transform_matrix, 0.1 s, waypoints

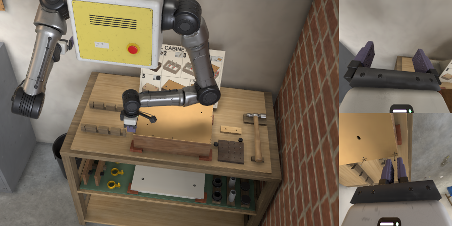R -37 -40 159, 0 0 -100, -100 0 0, 12. L 249 342 392, 97 5 -22, 3 -100 -8, 94. Base. Camera -1106 -267 1416, 69 4 -73, 11 -99 5
right matrix: 0.003 -1.000 0.000 -0.037 -1.000 -0.003 0.004 -0.040 -0.004 0.000 -1.000 0.159; gripper: 0.012
left matrix: 0.221 0.029 0.975 0.249 -0.074 -0.996 0.046 0.342 0.972 -0.083 -0.218 0.392; gripper: 0.094
base: 0.000 0.000 0.000

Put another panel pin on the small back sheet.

right matrix: 0.003 -1.000 0.003 -0.030 -1.000 -0.003 -0.002 -0.147 0.002 -0.003 -1.000 0.182
left matrix: 0.226 0.024 0.974 0.249 -0.073 -0.996 0.042 0.342 0.971 -0.081 -0.223 0.392
